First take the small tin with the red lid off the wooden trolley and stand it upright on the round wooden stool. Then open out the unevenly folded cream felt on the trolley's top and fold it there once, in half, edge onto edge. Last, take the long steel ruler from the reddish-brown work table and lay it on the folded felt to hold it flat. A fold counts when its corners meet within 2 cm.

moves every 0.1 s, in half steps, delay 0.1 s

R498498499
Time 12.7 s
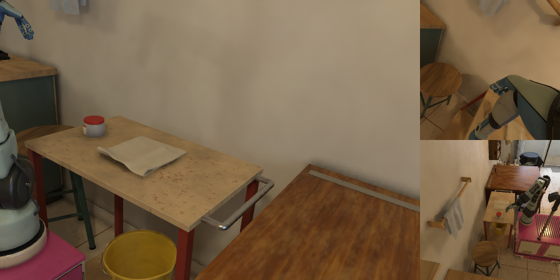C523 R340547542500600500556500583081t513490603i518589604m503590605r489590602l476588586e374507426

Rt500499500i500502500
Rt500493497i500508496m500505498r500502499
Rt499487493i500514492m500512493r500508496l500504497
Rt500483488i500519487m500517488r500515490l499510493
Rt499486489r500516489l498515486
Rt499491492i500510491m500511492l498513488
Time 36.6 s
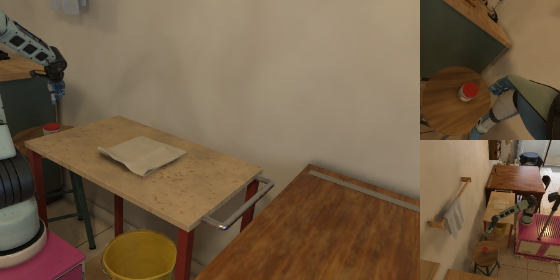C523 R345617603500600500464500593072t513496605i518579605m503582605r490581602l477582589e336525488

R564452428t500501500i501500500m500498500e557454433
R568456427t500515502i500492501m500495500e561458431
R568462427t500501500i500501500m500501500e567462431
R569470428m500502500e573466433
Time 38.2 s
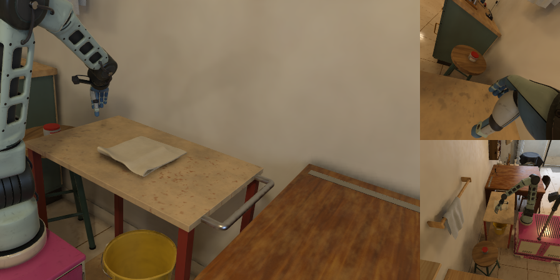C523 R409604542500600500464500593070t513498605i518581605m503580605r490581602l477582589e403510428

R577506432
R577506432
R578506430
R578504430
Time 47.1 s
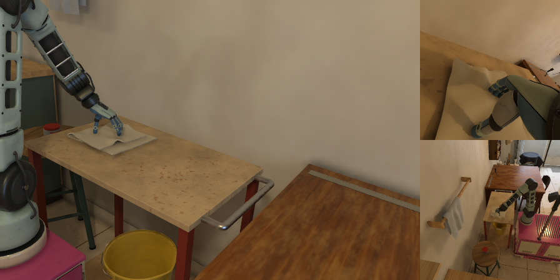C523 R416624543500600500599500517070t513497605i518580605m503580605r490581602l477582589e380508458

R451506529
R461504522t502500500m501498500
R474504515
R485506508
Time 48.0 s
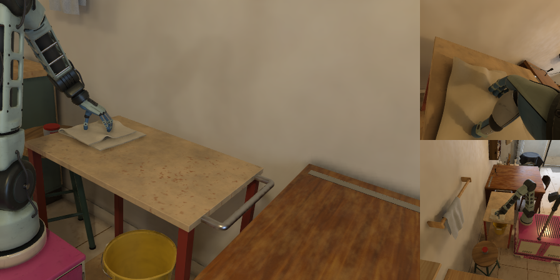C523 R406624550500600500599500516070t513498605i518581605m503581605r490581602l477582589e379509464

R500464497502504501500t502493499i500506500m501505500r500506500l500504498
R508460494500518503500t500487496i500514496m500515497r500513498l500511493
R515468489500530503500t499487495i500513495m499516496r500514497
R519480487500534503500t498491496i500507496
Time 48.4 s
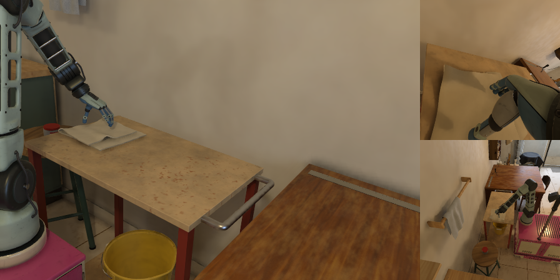C523 R407617549499600500600501508081t514489603i517590604m504589605r489590601l477588586e378508461

R520484486500538503500
R520488486500538503500
R520488486500538503500l500502498
R520488486500538503500
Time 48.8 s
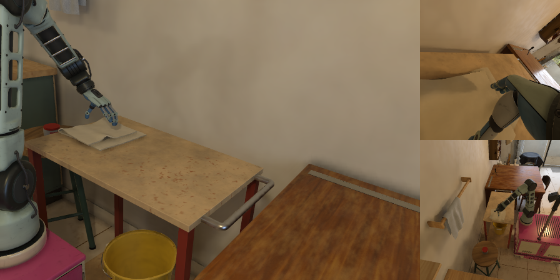C523 R412614546497600501598503480081t513483600i517592603m503596602r489596599l477590584e379508462

R520488486500538503500
R520490486500536503500l499503497
R517490486500532503500
R512490489500526503500
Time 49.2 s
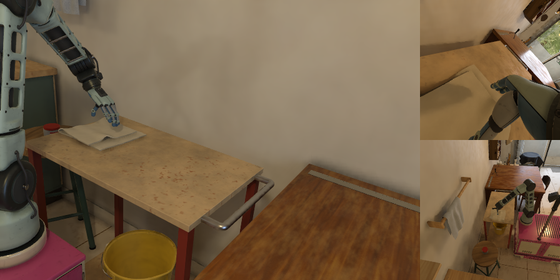C523 R416612543495600503589506454081t513483600i517592603m503596602r489596599l478590584e381509464

R508492494502518501500l499502499
hold
R500498497500502500500l499502498
hold
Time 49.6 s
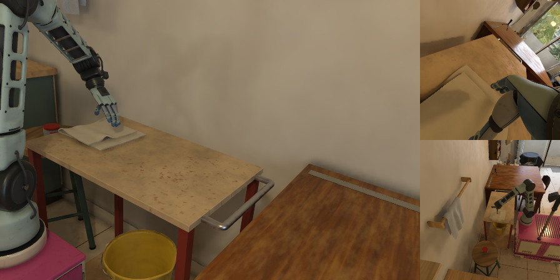C523 R418611542494600504583507445081t513483600i517592603m503596602r489596599l477592583e381509465

Rl500502498
Rl500502498
hold
R501498498
hold
R500498497
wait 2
R507512495
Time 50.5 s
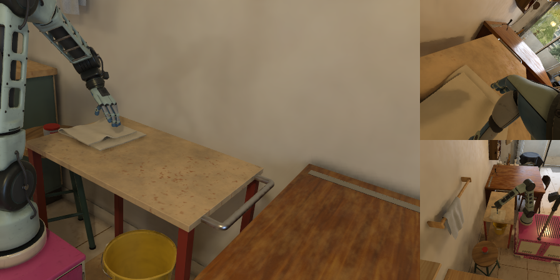C523 R418611542494600503583507445081t513483600i517592603m503596602r489596599l477591584e381509465

R514528493
R515540495
R512544495i500503498
R508540494
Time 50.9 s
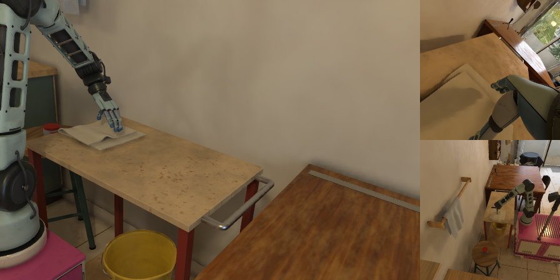C523 R420617541494600504583507445081t513483600i517593603m503596602r489596599l477591583e382510468

R503532497
R501518498
hold
R498498499i501503497
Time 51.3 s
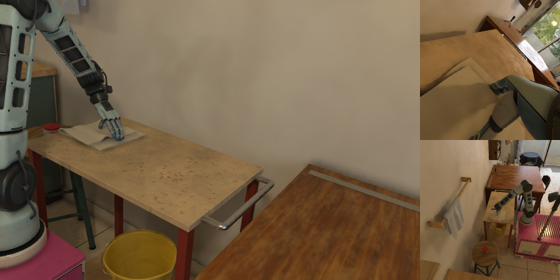C523 R421624541494600503583507445081t513483600i517592603m503596602r489596599l477591583e383511472

Ri501504497
R498500499i501503496
R498504499i500502498
R500508497i500500501
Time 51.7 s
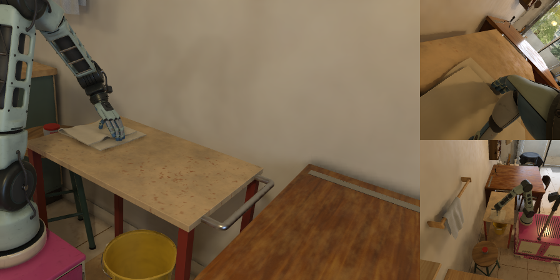C523 R421624541494600503583507445081t513483600i518595600m503596602r489596599l477592583e383511472

R500510497
R498496499t500502501i500502499r500498501l499500500
Rt500512504i500497501m500497502r500496502l499498502
Rt500521505i499492502m500494502
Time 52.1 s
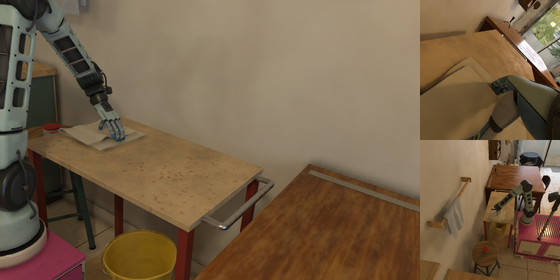C523 R421625541495600503583506445081t513483600i518596601m504596601r489596599l477592583e383511473

Rt500524504i499489503m500492501
Rt500519502m500493501
Rm500495501
Rt500505502i500496503m500494504r500496501l500497502
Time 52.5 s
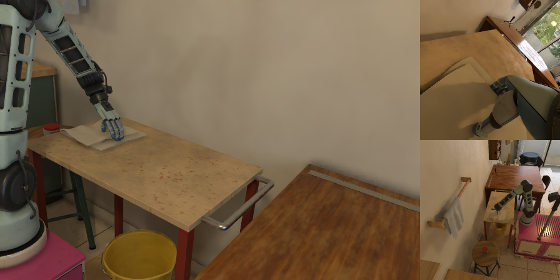C523 R421624541494600503583507445073t513503605i517587603m503591602r490592601l476590584e383511472

Rt500497502i500500502m500496503r500494501l500496503
R500502500t500494501i501502501m500497502
R498506499t500493500i501502500r500496500l501497502
R498504499t501497499i501499501m500494501r500493500l501495503
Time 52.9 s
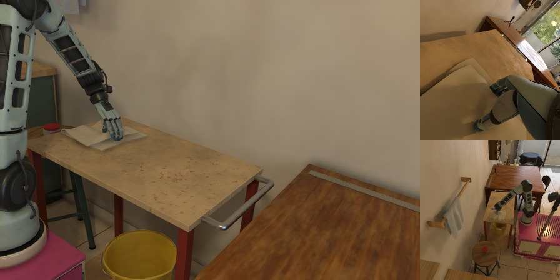C523 R422624541494600503583507445070t512505607i517586605m503589605r490587602l476586587e383511472

Rt501497499
Rt500498499
Rt500497499i500501500
hold
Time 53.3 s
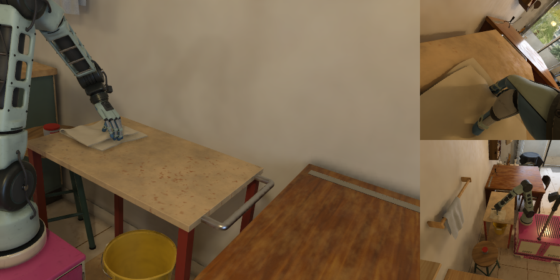C523 R422624541495600503583506444073t512500606i517585606m503587605r490580602l477581589e383511472

Rt500497499m500496500
hold
hold
R492504503
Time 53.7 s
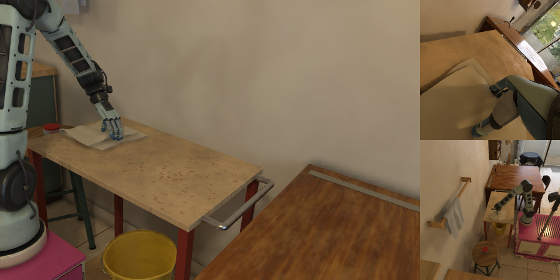C523 R422624541495600503583506445075t512498605i517585606m503587605r490580602l477581589e383511472

R482504508
R470504517502500504500
R462504523503500505500i501500500m500497501
R457502526503500505500
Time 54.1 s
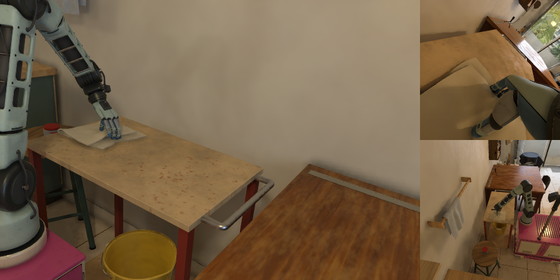C523 R419624543494600503583507444077t512498605i517587605m503587604r490580602l477581589e383511473

R454502529503500505500t500499500
R454502529505500504500
R457502526505500504500
R462502523503500505500
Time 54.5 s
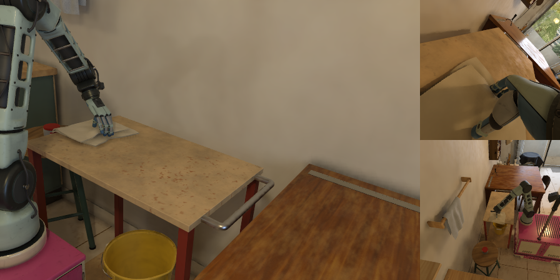C523 R410624549492600505583509444078t512497605i517587605m503588604r490580602l477581589e381512476

R472502518503500505500
R481502510t500490497i501508496m500506499r500514498l500509495
R500498497500500500500t500486495i501513493m500509497r500516497
Ri501514492m500509496r500513497
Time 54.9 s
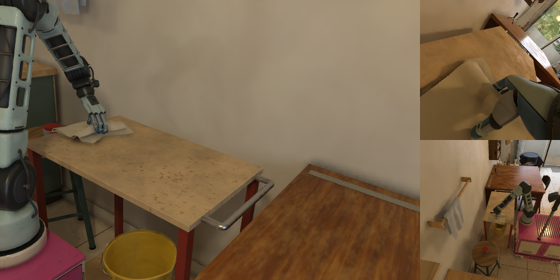C523 R404623553491599506582511444081t512495605i517588605m504590604r490583602l477583588e380513478

Rt500494497i500511493m499507497l500503498
Ri500504498m500502499l500503498
Ri500500499m500499501
Rt501500500i500499500m500497501l499503498
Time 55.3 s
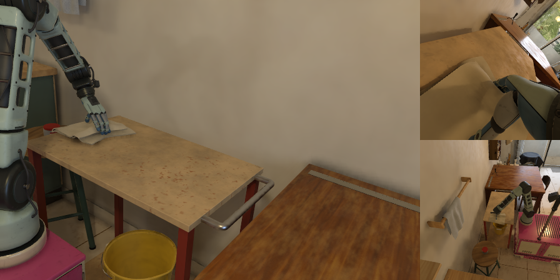C523 R405623552491599506582511444081t512484600i518599600m503599601r490596599l477591584e380513478

hold
R500500500502500501500
R500502500
R493504502
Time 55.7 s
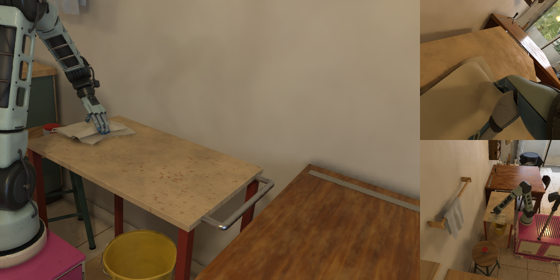C523 R405623552491599506582511444081t513484600i518595602m503596601r490596599l476593582e380513478

R486504507i501503498
R481504510i501503497
R480502512i501503497m500497502
R481500510t499500500i500502497
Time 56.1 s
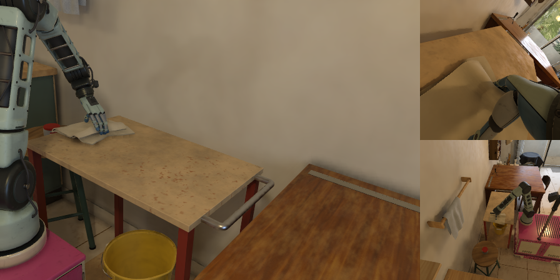C523 R403624553491599506582511444081t513484600i518596601m503599601r490596599l476593582e380513479

R482502508i500503496m500495502
R486502507503498503500m500494502
Ri500499500m500493502
R496502499i500497503m501492503
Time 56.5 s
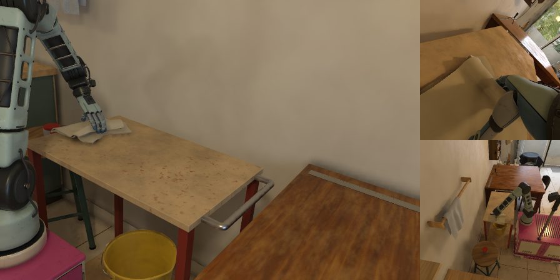C523 R400624556491599506583511445081t512484600i518599598m503600601r490596599l476593582e379514481

Rm501492503
Rm501491503
Ri500498501m500491503
Rm500491503
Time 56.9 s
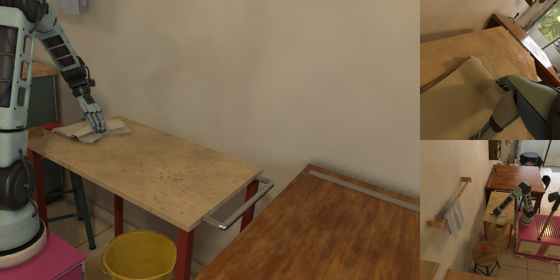C523 R400624556491599507583511445081t512484600i518596600m504598601r490596599l476593582e379514480

Rm500491503
hold
Rm500491502
hold
R489504504
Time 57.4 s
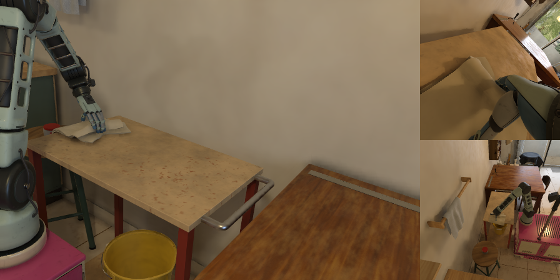C523 R400624556491599507583511445081t512484600i518595601m504596602r490596599l476593582e379514480

R481504510
R474504515
R473502516
R471502515
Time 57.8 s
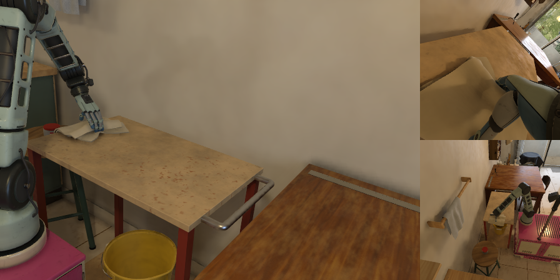C523 R397624557491599507583511445081t512484600i518595601m504595602r490596599l476593582e379514482

R473502516
R472502518
R471502515m500495502
R473502514
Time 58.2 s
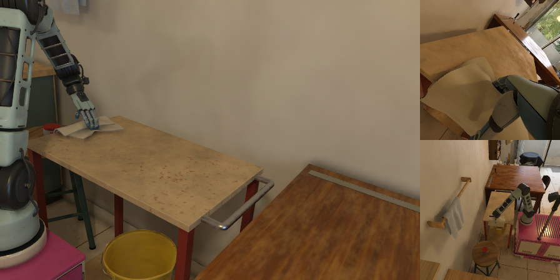C523 R392624561491599507583511445081t512484600i518595601m504594602r490596599l476593582e377515485

R473502516
R474502515m499495502
R476502513
R484502507
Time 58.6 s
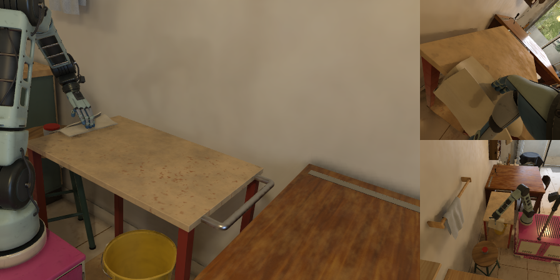C523 R387624564491599507583511445081t512484600i518595601m504595602r490596599l476593582e376516488

Rm500495502
R496504499
Rm500496502
Rm500496501
